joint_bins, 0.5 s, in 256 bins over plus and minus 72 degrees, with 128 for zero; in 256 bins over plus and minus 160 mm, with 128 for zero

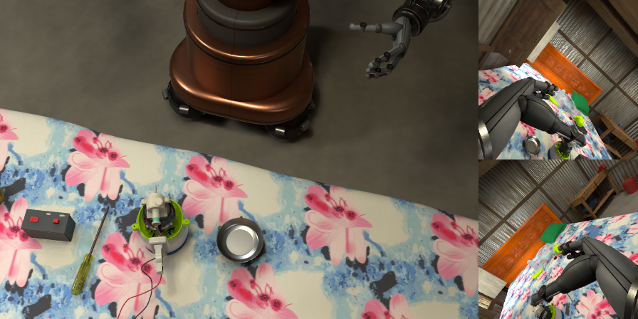R joints 56 68 4 119 -55 -87 70, 435 -294 439, 77 63 4, 63 -76 -14, 81, tips 13 -10 103, 18 89 104, 3 89 105, -11 90 102. L joints 56 70 2 90 -82 -80 91, 475 332 439, 47 -88 6, -88 -47 -4, 81, tips 13 10 103, 18 -89 104, 3 -89 105, -11 -90 102. Torso joints 280. Camera 1172 264 1273, -44 -11 -89, -25 97 1

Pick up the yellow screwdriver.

128 128 128 128 128 128 128 199 146 151 129 128 130 127 128 128 128 126 111 130 128 128 128 128 128 128 128 255 128 128 128 128 128 128 128 128 128 128 128 128 128
